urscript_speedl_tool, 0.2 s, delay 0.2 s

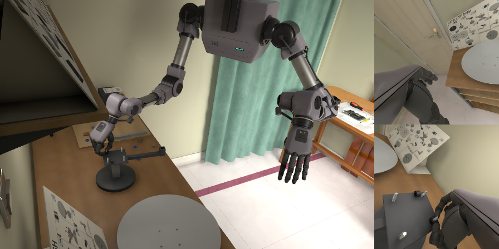R -288 737 971, 0 100 0, -54 0 -84, 2, tips 16 33 108, 22 56 109, 5 44 68, -11 41 60, -27 39 55. L 370 552 723, 0 100 0, 35 0 94, 96, tips 15 12 123, 26 -105 124, 5 -106 125, -16 -106 122, -40 -102 103. Base. Camera 857, 4 50 86, 100 -9 0

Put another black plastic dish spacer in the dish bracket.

speedl(in_tool([0.000, 0.000, 0.000, 0.00, 0.00, 0.00]), a=5) # right
rq_move(247) # right
set_thumb([-0.002, -0.015, 0.002]) # right
set_index([0.000, 0.014, 0.004]) # right
set_middle([0.000, 0.000, 0.000]) # right
set_ring([0.000, 0.000, 0.000]) # right
set_little([0.000, 0.000, 0.000]) # right
speedl(in_tool([0.000, 0.000, 0.000, 0.00, 0.00, 0.00]), a=5) # left
rq_move(0) # left
set_thumb([0.000, 0.000, 0.000]) # left
set_index([0.000, 0.000, 0.000]) # left
set_middle([0.000, 0.000, 0.000]) # left
set_ring([0.000, 0.000, 0.000]) # left
set_little([0.000, 0.000, 0.000]) # left
set_base([0.000, 0.000, 0.00])
